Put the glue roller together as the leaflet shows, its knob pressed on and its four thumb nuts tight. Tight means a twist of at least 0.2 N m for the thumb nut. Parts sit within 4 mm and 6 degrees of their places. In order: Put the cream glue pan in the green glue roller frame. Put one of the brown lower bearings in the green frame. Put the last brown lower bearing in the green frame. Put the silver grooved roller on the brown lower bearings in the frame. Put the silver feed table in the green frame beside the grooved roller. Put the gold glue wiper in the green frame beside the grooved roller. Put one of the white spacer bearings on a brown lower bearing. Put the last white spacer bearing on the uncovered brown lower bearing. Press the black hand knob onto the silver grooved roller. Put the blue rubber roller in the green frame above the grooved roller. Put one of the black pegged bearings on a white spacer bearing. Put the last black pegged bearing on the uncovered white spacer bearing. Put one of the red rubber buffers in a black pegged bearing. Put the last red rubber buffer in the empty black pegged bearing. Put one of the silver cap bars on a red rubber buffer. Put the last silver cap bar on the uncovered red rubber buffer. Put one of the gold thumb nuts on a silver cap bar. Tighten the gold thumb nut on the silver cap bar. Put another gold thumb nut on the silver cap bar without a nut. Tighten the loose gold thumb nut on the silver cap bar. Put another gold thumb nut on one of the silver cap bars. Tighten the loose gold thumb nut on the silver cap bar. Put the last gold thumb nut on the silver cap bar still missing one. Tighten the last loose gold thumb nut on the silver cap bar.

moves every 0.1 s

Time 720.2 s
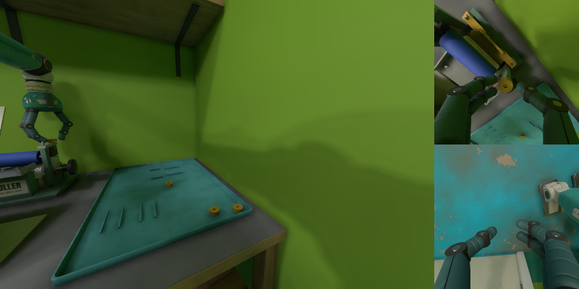C511 R521672135500600500458500591033t500474646i512524647m488524647e538541129 L351514374500600501521499598032t500526645i512476646m488476646e380454305 E546511

L498500500499442500500
L499500500500443500500e501499502
L499500500500443500500
L499499499500443500500
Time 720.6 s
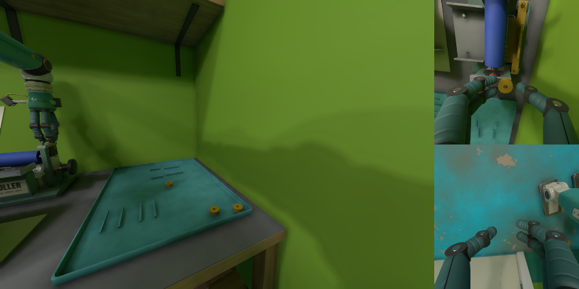C511 R521672134500600500458500591033t500474646i512524647m488524647e539541129 L350514374500600500439500580032t500526645i512476646m488476646e381452306 E546511

L500499499500443500500e499498499
L500500499500442500500
L499500499500442500500
L500500499500443500500
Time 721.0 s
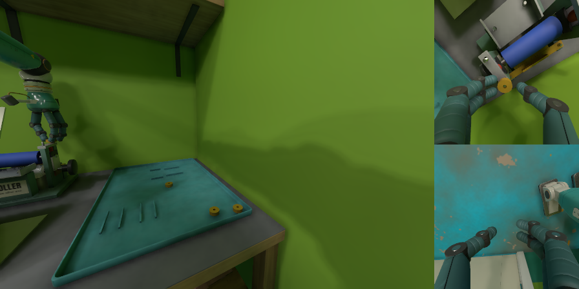C511 R521672134500600500458500591033t500474646i512524647m488524647e538541130 L350514374500600500400500506032t500526645i512476646m488476646e381451306 E546511

L501500499500443500500e500499499
L500500499500443499500
L500500499500442499500
L500500499500442500500
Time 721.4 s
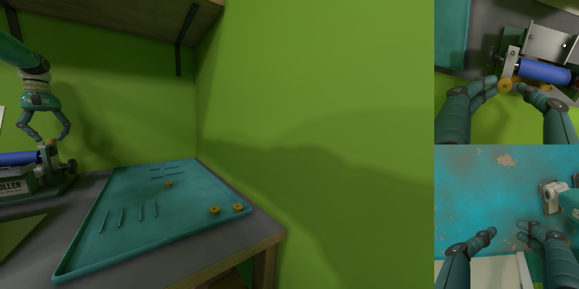C511 R521671135500600500458500591033t500474646i512524647m488524647e539540129 L350514373500600500431500428032t500526645i512476646m488476646e381450306 E546511

L501500500500444500500e499498499
L501500500500450500500
L500501500500459500500
L500501500500476500500
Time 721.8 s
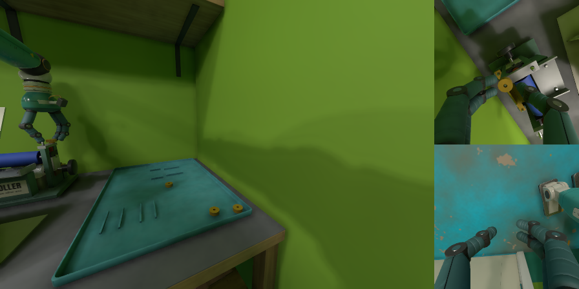C511 R522672135500600500458500591033t500474646i512524647m488524647e538541130 L350515373500600500491500400032t500526645i512476646m488476646e381449306 E546511

hold
L500500500500499500500
L500500500
Lt500496500i500504500m500503500
L501501500t500488500i500511500m500511500
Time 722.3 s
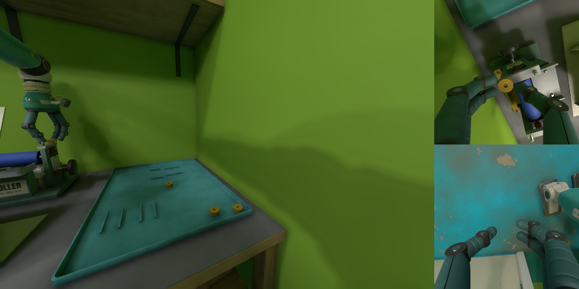C511 R521672134500600500458500591033t500474646i512524647m488524647e538541130 L350515373500600500505500400031t500525645i512477646m488477646e381449306 E546511

L501502499t500491500i500508500m500508500
L500502499t500493498i500506499m500505499
L499501500500502500500t500484493i500513495m500511496
L499501500500514500500t500475486i500521490m500520491
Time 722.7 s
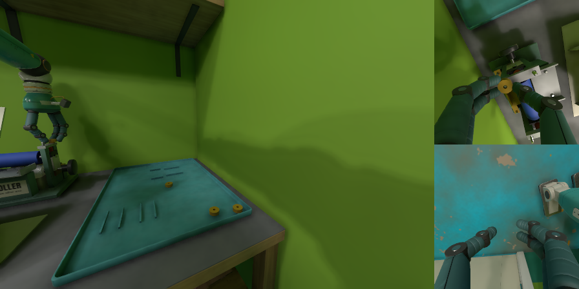C511 R521672134500600500458500591033t500474646i512524647m488524647e538541130 L350515373500600500504500400017t500517645i512483647m488484646e381449306 E546511

L499500500500529500500t500474486i500523490m500520491
L499499500500542500500t500473486i500524490m500521491e499505499
L499499500500551500500i500523490
L499499500500556500500
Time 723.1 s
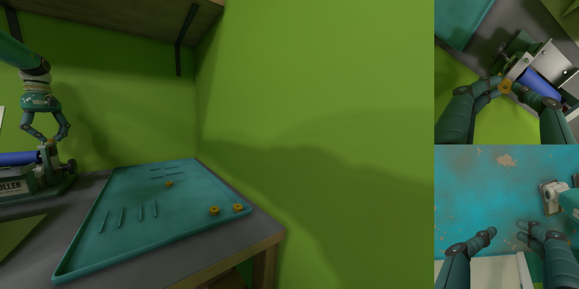C511 R521671134500600500458500591033t500474646i512524647m488524647e539540129 L350515373500600500448500414014t500515644i512484646m488485645e381450305 E546511

L500499501500557500500
L500500501500557501500e498505500
L500500501500556500500
L500500500500557500500
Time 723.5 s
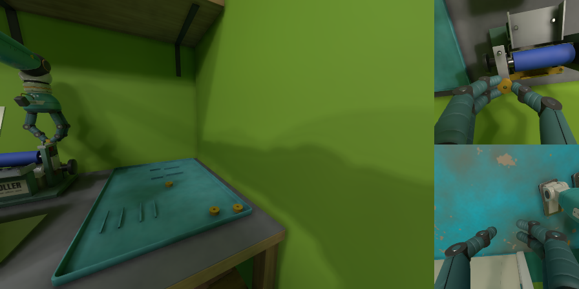C511 R522672135500600500458500591033t500474646i512524647m488524647e539541129 L350515374501600500402501482014t500515644i512484646m488485645e381451306 E546511

L501500500500557501500
L501500500500557500500e499504499
L501500500500557500500
L501500500500557500500
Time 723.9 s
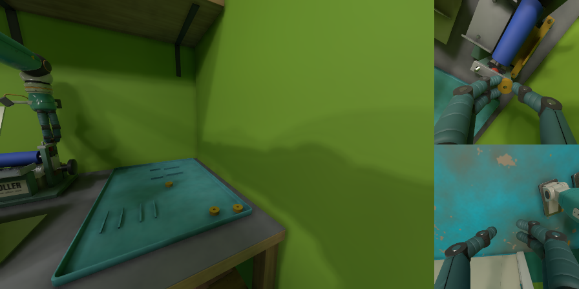C511 R522672134500600500458500591033t500474646i512524647m488524647e539541129 L350515374500600500422500563014t500516644i512485646m488485645e381453306 E546511

L501500500500556500500
L501500499500557500500e498504498
L501500499500557500500
L501500499500556500500
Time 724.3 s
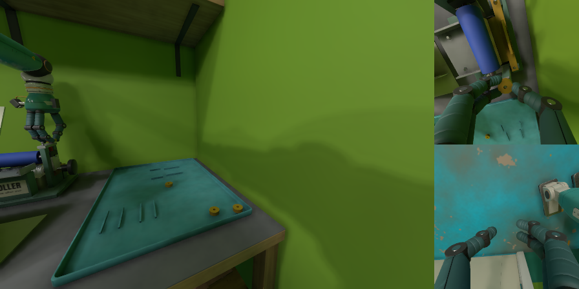C511 R522672134500600500458500591033t500474646i512524647m488524647e538541129 L351515374501600500496500600014t500516644i512485646m488486645e380454306 E546511

L501500499501556500500
L501500499501557500500e497504496
L500500498500556500500
L500500498500549500500
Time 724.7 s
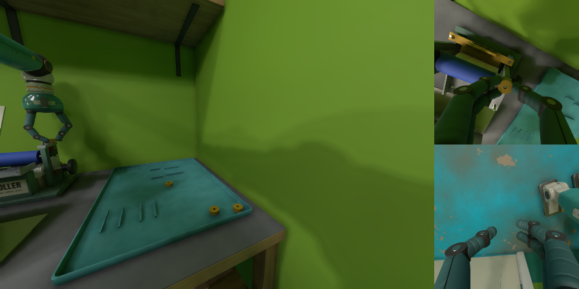C511 R521672134500600500458500591033t500474646i512524647m488524647e539540129 L351515374501600500572500570013t500516644i512485646m488486645e380454305 E546511

L500500498500541500500
L500499499500524500500
L500499499500508500500
hold
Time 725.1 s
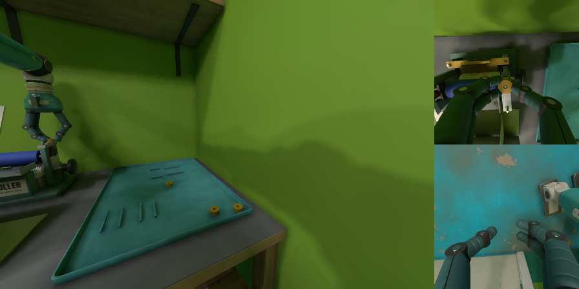C511 R521671134500600500458500591033t500474646i512524647m488524647e539540129 L351515374500600500593500537013t500516644i512485646m488486645e380454305 E546511

hold
L500500499500511500500e498504498
L500500499500522500500
L500499499500527500500
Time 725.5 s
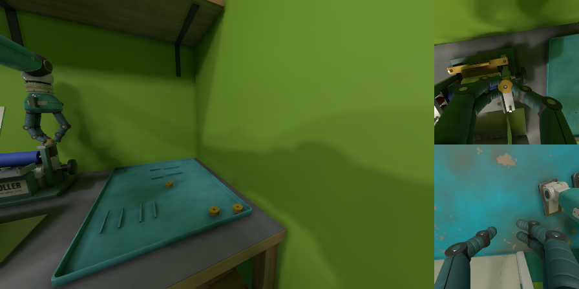C511 R522672135500600500458500591033t500474646i512524647m488524647e538541129 L351515374500600500597500523013t500516644i512485646m488486645e379455304 E546511

L500499499500527500500
L500499500500518500500
hold
hold
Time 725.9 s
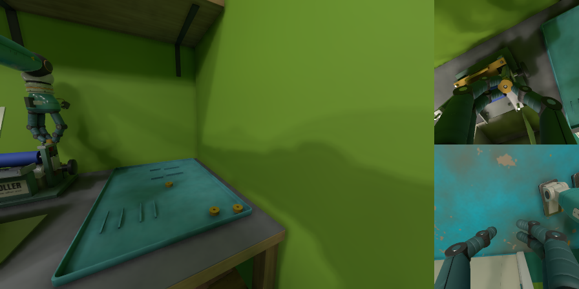C511 R521672134500600500458500591033t500474646i512524647m488524647e538541129 L351515373500600500600500497013t500516644i512484646m488487645e379455304 E546511

hold
hold
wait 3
L500498501500512500500
L501498501500523500500
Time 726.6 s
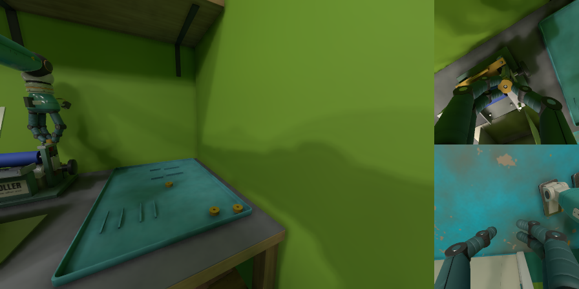C511 R521672134500600500458500591033t500474646i512524647m488524647e538541129 L351515373500600500599500486013t500516644i512484646m488487645e379455304 E546511

L501499500501528500500
L500499501501528500500
L501499501500519500500m500518492e500504501
hold
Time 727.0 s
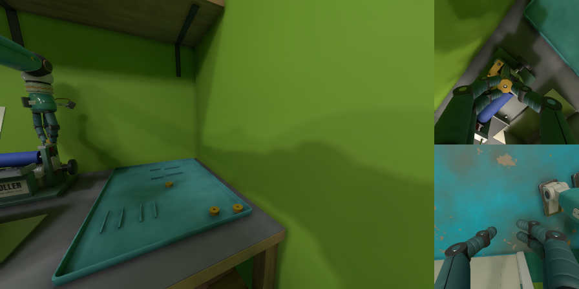C511 R521672135500600500458500591033t500474646i512524647m488524647e538541130 L351515373500600500591500458013t500516644i512484646m488487645e379456304 E546511

L501499501500503499500
hold
hold
L501499502500512500500
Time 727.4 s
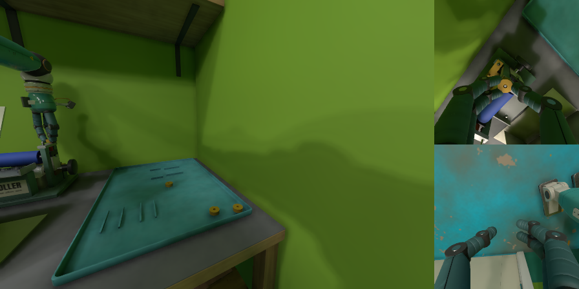C511 R522672135500600500458500591033t500474646i512524647m488524647e539541129 L351515373500600500590500455013t500516644i512484646m488487645e379456304 E546511

L501499502500523500500
L501498501501529500500
L501498501501529500500
L503498503500520500500i500526488m500513494
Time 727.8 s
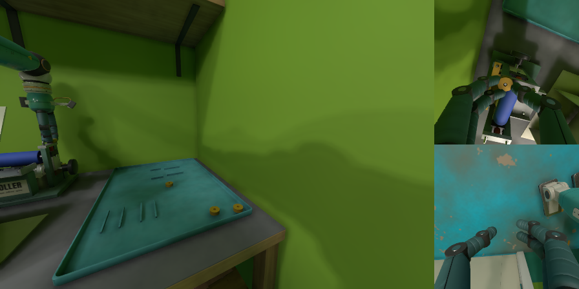C511 R522672135500600500458500591033t500474646i512524647m488524647e539541130 L350515373500600500567500426011t500515644i512482646m488492644e379456303 E546511

hold
Li500528487m500509495
hold
Lt500480490i500521491m500507496
Lt500493498i500508498m500502499
Lt500501500i500499500m500499500
Lt500502500i500498500m500498500
L504499503t500503500i500497500m500497500
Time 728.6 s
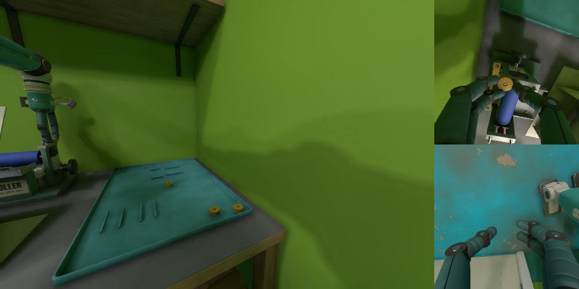C511 R522672135500600500458500591033t500474646i512524647m488524647e539541130 L350515373499600499565500424016t500518645i512480647m488490645e379456304 E546511

Lt500503500i500497500m500496500
Lt500507500i500495500m500487501
Li500498499m500484501
Li500499500m500483502
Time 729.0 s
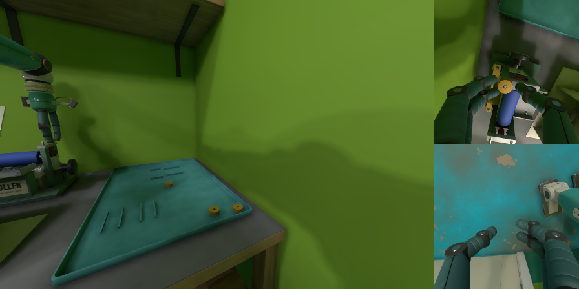C511 R521672134500600500458500591033t500474646i512524647m488524647e539541129 L351515373500600500564500423030t500524645i512476646m488478646e379456304 E546511

Lt500502501m500492501
Lm500500501
Lm500503500
L500498500m500503500
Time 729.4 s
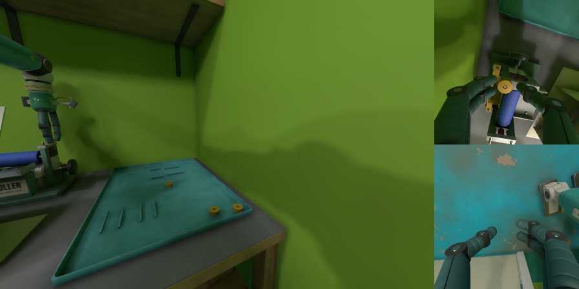C511 R521672135500600500458500591033t500474646i512524647m488524647e539541129 L351515373500600500564500423033t500525646i512476647m488475647e379456304 E546511

L502490500500499500500
L506482500500496500500
L521485501500489500500
L538493502500482499500e494500490
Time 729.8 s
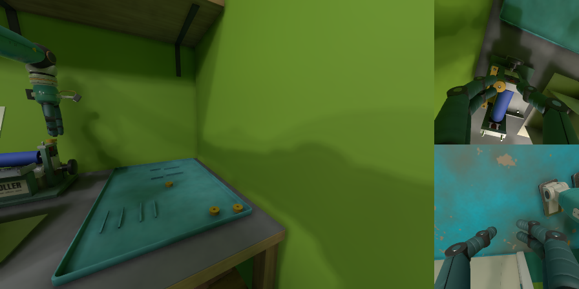C511 R521672135500600500458500591033t500474646i512524647m488524647e539541129 L358509374500600500573500431033t500525646i512476647m488476647e378453303 E546511

L554499502500478500500e494501491
L564502502500477500500e497499495
L566505502500477500500e501498502
L565509503500477499500e504499507
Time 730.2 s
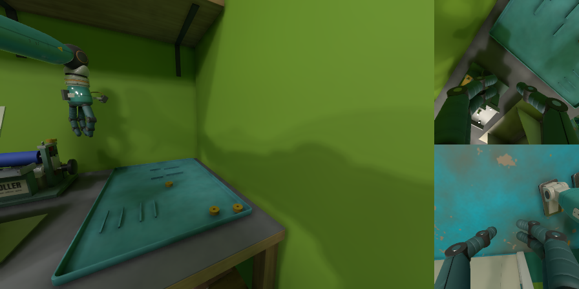C511 R522672135500600500458500591033t500474646i512524647m488524647e539541129 L385510375499600500591501459033t500525646i512476647m488476647e377453300 E546511

L563514503500473499500e508498513
L561519503500467499500e511496515
L560524502500467499500e514495519
L559526502500470499500e517494521
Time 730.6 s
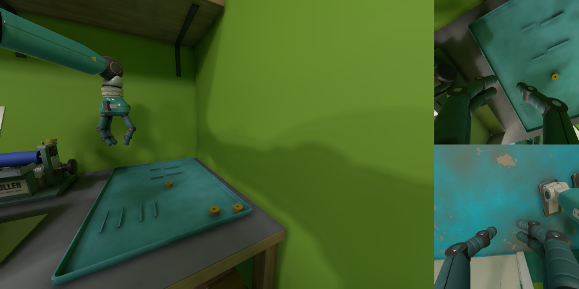C511 R522672135500600500458500591033t500474646i512524647m488524647e539541129 L411519376500600500600500503033t500525646i512476647m488476647e382452307 E546511

L560526503500471499500
L560527504500472499500
L559526503500473499500
L557525501500473500500
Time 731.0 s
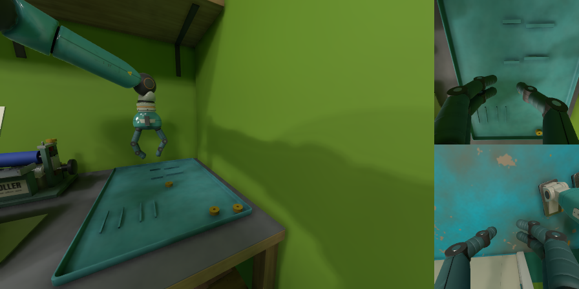C511 R521672135500600500458500591033t500474646i512524647m488524647e539541129 L437531378500600500590500543033t500525646i512476647m488476647e394448319 E546511

L552523500500475500500
L547521500501478499500
L536516502501483499500
L524511502500489500500
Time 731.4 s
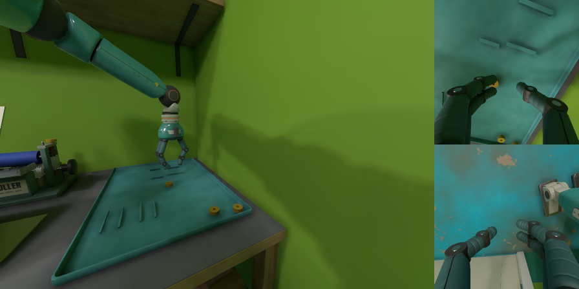C511 R521672134500600500458500591033t500474646i512524647m488524647e539541129 L456539378500600500574500568033t500525646i512476647m488476647e408448329 E546511

L512505502500495500500e513498506
L503501501500498499500
hold
hold
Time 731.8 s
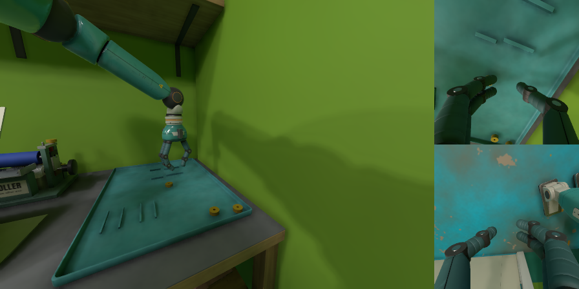C511 R521672134500600500458500591033t500474646i512524647m488524647e538541130 L457540379500600500571500570033t500525646i512476647m488476647e411447331 E546511

hold
hold
B496501502
B484505507
L499500499 B470510514
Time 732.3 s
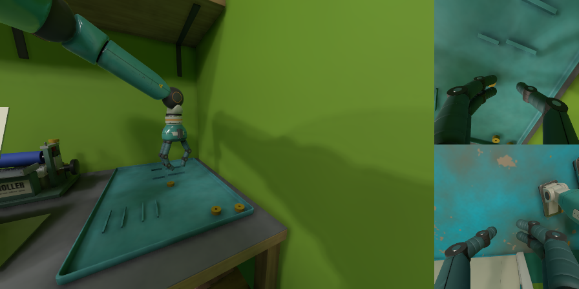C511 R521672134500600500458500591033t500474646i512524647m488524647e537541129 L457540379500600500571500570033t500525646i512476647m488476647e410447330 E546511

B458514520
B452516522
B454515521
B463512517
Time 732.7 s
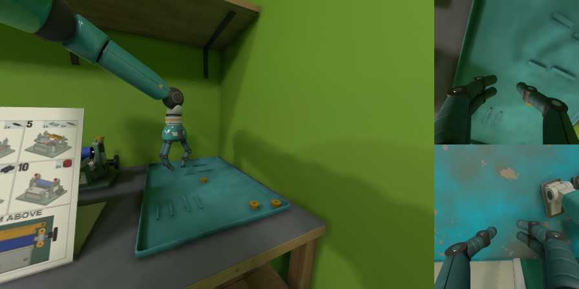C511 R522672135500600500458500591033t500474646i512524647m488524647e539541130 L458540379501600500571499570033t500525646i512476647m488476647e412448331 E546511

B478507511
hold
hold
hold
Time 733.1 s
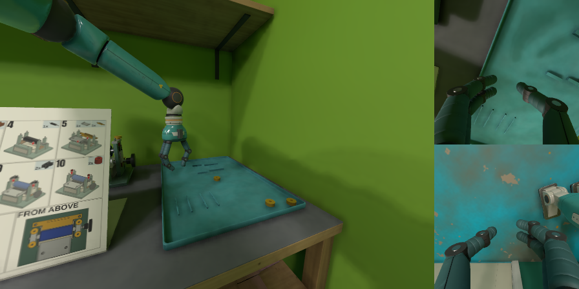C511 R521672134500600500458500591033t500474646i512524647m488524647e538541129 L458540379501600500571500570033t500525646i512476647m488476647e411448331 E546511

hold
hold
hold
hold
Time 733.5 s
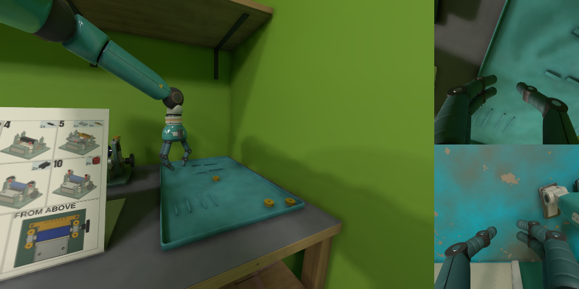C511 R521672135500600500458500591033t500474646i512524647m488524647e538541130 L458540379501600500571500570033t500525646i512476647m488476647e411448331 E546511

L508500500500494500500
L517500501500487500500
L530501502500482500500
L540503503500477500500
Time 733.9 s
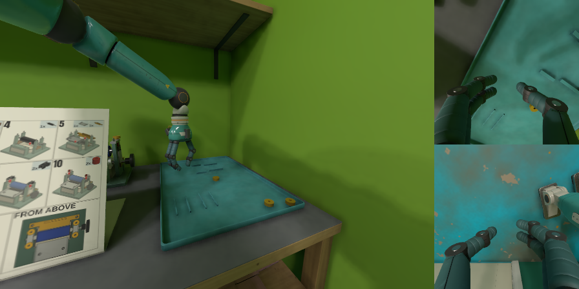C511 R521672135500600500458500591033t500474646i512524647m488524647e538541130 L465540379501600500559500581033t500525646i512476647m488476647e417448333 E546511

L545504503500470500500
L545504503500466500500
L543505503500468500500e542503510
L539507504500472500500e540503507
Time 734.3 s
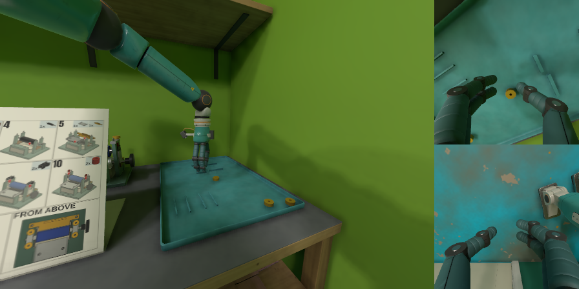C511 R521672134500600500458500591033t500474646i512524647m488524647e538541130 L484543381500600500516500599033t500525646i512476647m488476647e433449338 E546511

L530505503500479500500
L519503501500486500500
L509501500501493500500
hold
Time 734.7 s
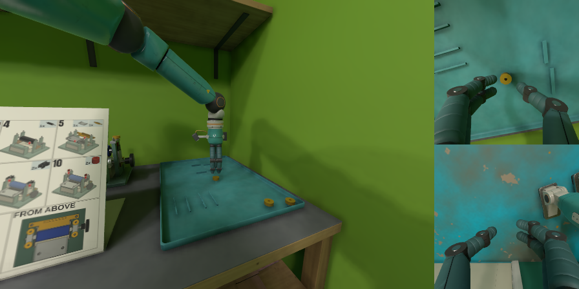C511 R521672135500600500458500591033t500474646i512524647m488524647e539541129 L493544382500600500494500600033t500525646i512476647m488476647e443450340 E546511

hold
hold
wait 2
L500501500
hold
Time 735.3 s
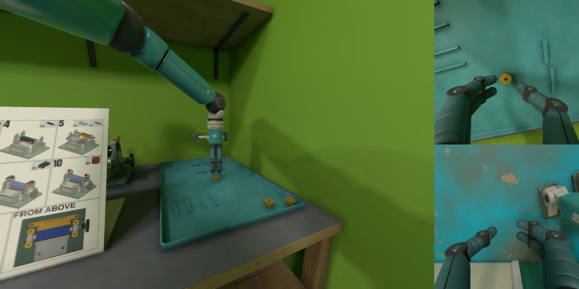C511 R521672135500600500458500591033t500474646i512524647m488524647e539541129 L493544381500600500493500600033t500525646i512476647m488476647e443450340 E546511

hold
hold
L501507500
L502514500
L502518500
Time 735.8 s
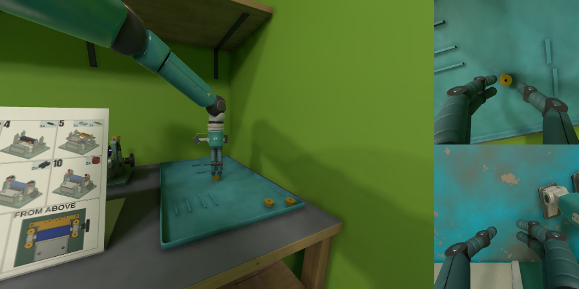C511 R521672134500600500458500591033t500474646i512524647m488524647e539541129 L494547382500600500493500600033t500525646i512476647m488476647e444451340 E546511

L502518500
L501515499
L500510499
hold
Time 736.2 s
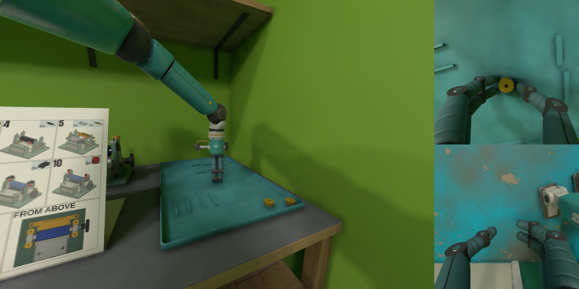C511 R521672135500600500458500591033t500474646i512524647m488524647e539541129 L494553381500600500493500600032t500525646i512476647m488476647e446454341 E546511

hold
L500503500
hold
Lt500495500i500504500m500504500
Lt500488500i500511500m500512500
Lt500488496i500509498m500508498
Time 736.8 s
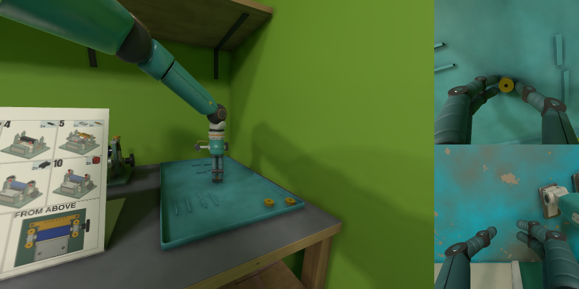C511 R521672135500600500458500591033t500474646i512524647m488524647e539541130 L494553382500600501493499600025t500521646i512479647m488480647e446455341 E546511

L499503499499500500500t500477490i500518494m500517494
Lt500471484i500524489m500521490
Lt500474486m500518492
Lt500474486i500524490m500516493
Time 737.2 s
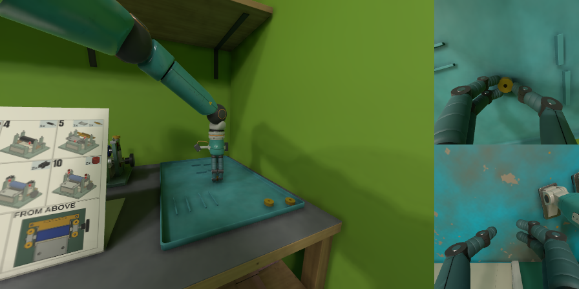C511 R521672135500600500458500591033t500474646i512524647m488524647e539541129 L494553381500600500493500600014t500515644i512482646m488488644e446455341 E546511

hold
L499500500
L498491499500499500500
L497480499500498500500t500477489i500523491m500514495
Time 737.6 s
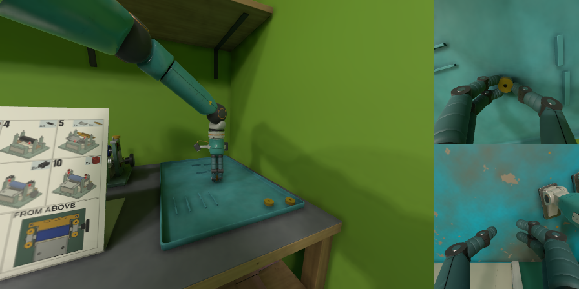C511 R521672134500600500458500591033t500474646i512524647m488524647e539541129 L494552381500600500493500600013t500515644i512482646m488488644e445454341 E546511

L495470500500498500500t500483493i500519493m500509497
L491466500500497500500
L483468501500492500500m500510496
L474473501500485500500
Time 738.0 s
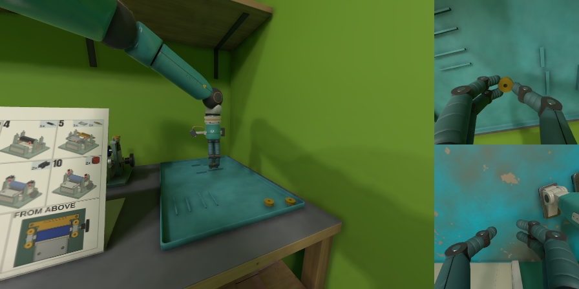C511 R522672135500600500458500591033t500474646i512524647m488524647e539541129 L490538381500600500486500599014t500516644i512482646m488487645e438447339 E546511

L463476501500475500500
L454476501499468500500
L446475499499465500500e450498485
L441474499499465501500t500481491i500520492m500511495e447503481
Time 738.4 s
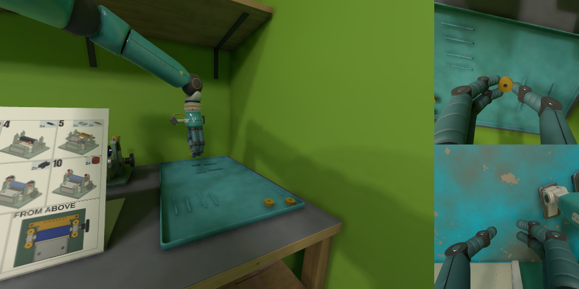C511 R521672135500600500458500591033t500474646i512524647m488524647e538541129 L471528381501600500445500583014t500516644i512482646m488487645e419444333 E546511

L438475500500465501500t500480490i500521491m500512494
L438476500500465501500t500477488i500523490m500514493
L439475500499464500500t500476487i500524489m500515493
L440475501499462500500t500475487i500525489m500516493
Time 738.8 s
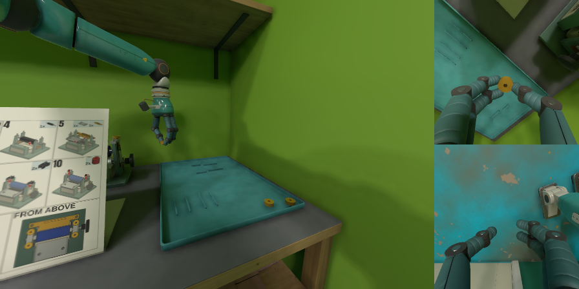C511 R521672135500600500458500591033t500474646i512524647m488524647e538541129 L443517381501600500410501543013t500515644i512482646m488488644e398446322 E546511

L441478501500460501500
L440481500500460501500
L439486499499463501500t500477488i500530486m500507498
L439489498499466501500t500481491i500527488m500504499e481510481
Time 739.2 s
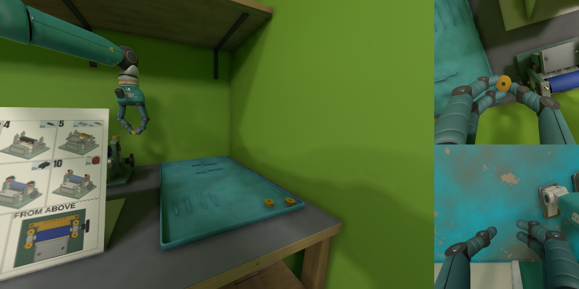C511 R521672135500600500458500591033t500474646i512524647m488524647e538541129 L417508381501600500401500486006t500511643i512482646m488495642e386450312 E546511

L438492499500468501500t500479489i500528487m500506498e484510484
L437494500500469500500t500483492i500525489m500504499e488506487
L434497501500469501500t500481491i500526488m500505498e493501492
L434500501500468501500t500482491e496501495
